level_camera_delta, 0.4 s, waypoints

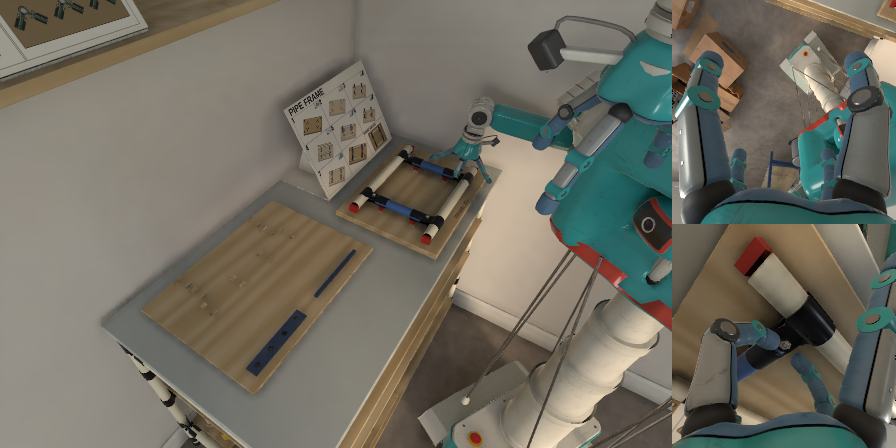R 392 763 1017, -6 100 4, -52 0 -85, 20, tips 0 -14 111, 94 0 110, 0 19 113, -96 0 108. L 248 225 291, 0 100 0, -45 0 89, 126, tips 0 73 123, 73 0 123, 0 -73 123, -73 0 123. Base. Camera 1616, 0 70 72, 100 0 0

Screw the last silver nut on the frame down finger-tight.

R500503499505405496496t500500500i503500497m500497499r501500500 L500500500 B500500500
